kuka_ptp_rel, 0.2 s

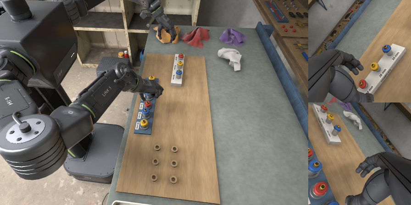R joints 101 44 -109 126 51 -53 68, 473 -58 1001, 6 5 -100, 86 50 8, 46, tips 13 10 104, 20 69 105, 5 69 105, -9 34 54, -18 33 49. L joints 89 76 -86 116 76 -60 26, 505 296 1044, 0 0 -100, -95 30 0, 47, tips 12 -9 104, 20 -69 105, 5 -69 105, -8 -34 55, -18 -33 50. Torso joints 743. Base. Camera 554 -509 1539, -9 61 -79, 99 12 -2

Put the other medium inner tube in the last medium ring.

R: PTP_REL {A1 2.89, A2 7.30, A3 -0.60, A4 -0.17, A5 7.21, A6 1.47, A7 -9.61}
R: SET_ring({ring_x 0.0, ring_y 0.0, ring_z 1.2})
